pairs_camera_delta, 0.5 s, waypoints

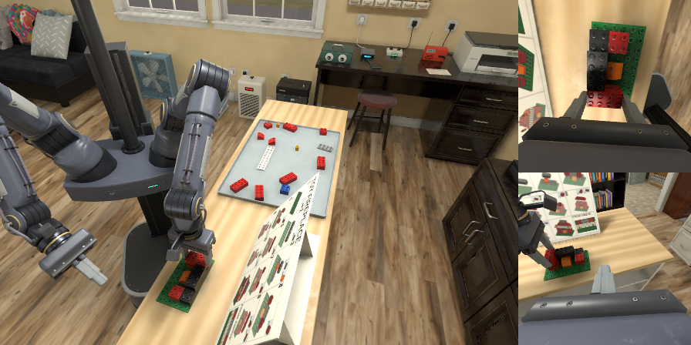R -372 254 676, 74 67 4, -49 58 -66, 0. L -174 240 807, 0 75 66, -94 -22 25, 63. Base. Camera 765, 0 -75 -66

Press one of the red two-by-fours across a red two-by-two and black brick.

R: position x=+0 y=+0 z=+0 grip=+1 | L: position x=+2 y=+1 z=+0 rotation rx=+0.0 ry=+0.0 rz=+0.1 grip=-10 | base forward=+0 left=+0 turn_left=+0.0
